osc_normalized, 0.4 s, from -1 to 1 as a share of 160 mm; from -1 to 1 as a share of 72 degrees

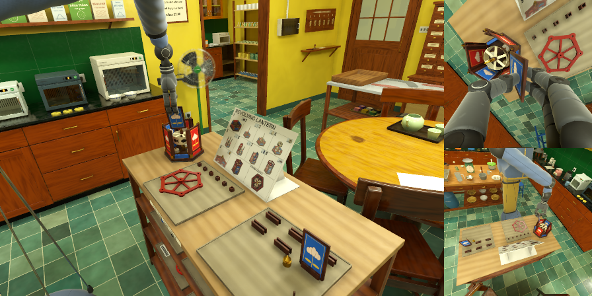R 821 -3 296, 7 7 -100, -60 -80 -10, 0, tips 0 -7 173, 15 14 179, -15 14 179. Base. Camera 306 -1088 679, 52 72 -45, 80 -60 -5

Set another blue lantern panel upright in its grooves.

[-0.032, -0.037, -0.010, 0.055, -0.041, -0.001, 1.00, 0.000, 0.000, 0.000, 0.000, 0.000, 0.000, 0.000, 0.000, 0.000, 0.000, 0.000, 0.001]
